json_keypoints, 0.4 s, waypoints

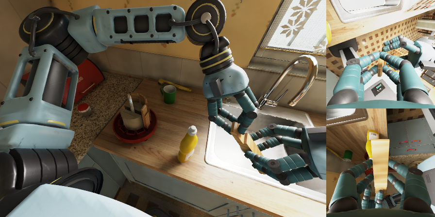R 341 -84 1209, -1 69 -72, -100 -1 0, 29, tips 19 -23 131, 19 23 131, -19 23 131, -19 -23 131. L 360 -23 1251, -19 -60 -78, 0 -79 61, 0, tips 19 3 128, 19 -7 129, -19 -10 131, -19 10 130. Base. Head 29 47. Camera 123 38 1492, 60 33 -73, 49 -87 0
{"right": {"points": [341.4, -167.0, 1295.1, 365.3, -83.6, 1208.7, 316.1, -83.8, 1208.8], "thumb": [19.2, -22.6, 131.2], "index": [18.6, 22.9, 130.9], "middle": [-18.6, 22.9, 130.9], "ring": [-18.6, -22.6, 131.3]}, "left": {"points": [382.9, 48.8, 1344.5, 359.8, -31.3, 1257.6, 359.8, -15.5, 1245.3], "thumb": [18.8, 2.8, 128.1], "index": [18.6, -6.9, 128.5], "middle": [-18.6, -10.1, 130.7], "ring": [-18.6, 9.5, 130.5]}, "base": [0.0, 0.0, 0.000], "head": [0.509, 0.816]}

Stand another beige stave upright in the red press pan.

{"right": {"points": [342.7, -188.7, 1315.2, 379.3, -106.2, 1227.5, 304.0, -106.6, 1228.1], "thumb": [19.2, -35.4, 131.2], "index": [18.6, 35.3, 130.8], "middle": [-18.6, 35.5, 130.8], "ring": [-18.6, -36.7, 131.3]}, "left": {"points": [382.9, 49.1, 1345.0, 359.8, -30.8, 1258.0, 359.7, -15.0, 1245.7], "thumb": [18.8, -14.2, 117.3], "index": [18.6, 20.7, 109.6], "middle": [-18.6, 24.2, 107.1], "ring": [-18.6, -23.9, 107.5]}}
